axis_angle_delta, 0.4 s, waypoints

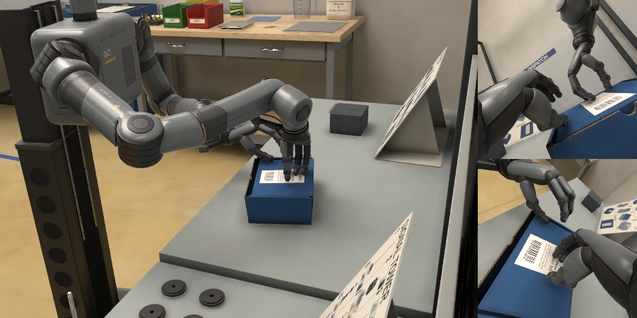R 583 -60 894, -6 -13 -99, 9 99 -14, 31, tips 17 23 124, 26 70 125, 6 70 125, -15 70 121. L 529 41 911, 80 -18 -57, -58 -2 -82, 38, tips 17 -20 123, 26 -74 125, 6 -74 124, -15 -74 121. Base. Camera 744 -1263 1477, -22 89 -41, 98 21 -5

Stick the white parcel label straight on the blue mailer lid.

right position: -0.2 -0.2 -0.8; rotation: -0.48 0.87 0.13 1.3; gripper: 3.6; thumb: 0.0 0.0 0.0; index: 0.0 0.0 0.0; middle: 0.0 1.0 0.4; ring: 0.0 0.0 0.0
left position: 0.1 -0.1 -0.7; rotation: -0.07 0.64 0.76 0.1; gripper: 3.8; thumb: 0.0 0.0 0.0; index: 0.0 0.0 0.0; middle: 0.0 0.0 0.0; ring: 0.0 0.0 0.0
